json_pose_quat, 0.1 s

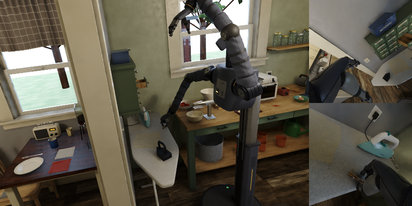R 425 -501 893, 0 0 -100, 80 -60 0, 0, tips 16 36 122, 16 60 123, 6 43 69, -10 41 62, -21 40 55. L 371 -51 1745, 0 0 -100, -100 0 0, 96, tips 15 12 123, 21 -106 124, 4 -106 125, -13 -107 122, -28 -104 102. Camera 763 1162 1794, -14 -92 -36, -98 19 -10
{"right": {"position": [0.425, -0.501, 0.893], "rotation": [0.002, -0.896, -0.445, 0.000], "gripper": 0.000, "thumb": [0.016, 0.036, 0.122], "index": [0.016, 0.060, 0.123], "middle": [0.006, 0.043, 0.069], "ring": [-0.010, 0.041, 0.062], "little": [-0.021, 0.040, 0.055]}, "left": {"position": [0.371, -0.051, 1.745], "rotation": [0.000, 0.707, -0.707, 0.000], "gripper": 0.096, "thumb": [0.015, 0.012, 0.123], "index": [0.021, -0.106, 0.124], "middle": [0.004, -0.106, 0.125], "ring": [-0.013, -0.107, 0.122], "little": [-0.028, -0.104, 0.102]}}

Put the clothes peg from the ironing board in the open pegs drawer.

{"right": {"position": [0.426, -0.503, 0.894], "rotation": [0.002, -0.902, -0.432, 0.000], "thumb": [0.016, 0.041, 0.120], "index": [0.017, 0.053, 0.122], "middle": [0.006, 0.043, 0.066], "ring": [-0.010, 0.041, 0.059], "little": [-0.021, 0.040, 0.054]}, "left": {"position": [0.370, -0.050, 1.746]}}
